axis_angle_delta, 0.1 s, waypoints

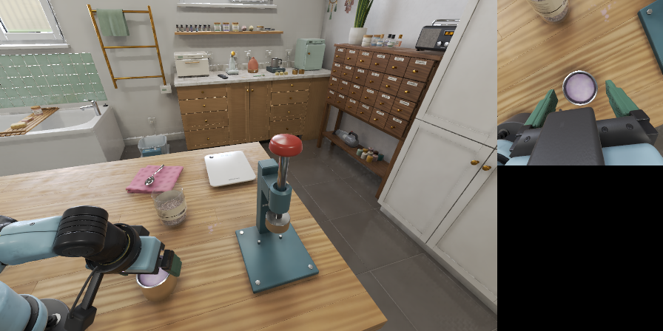R 197 -108 77, 31 15 -94, 46 -89 0, 94. Camera 78 -397 486, 73 40 -55, 48 -88 0

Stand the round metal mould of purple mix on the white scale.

position: 0.4 0.2 -1.6; rotation: 0.02 0.74 -0.67 0.2
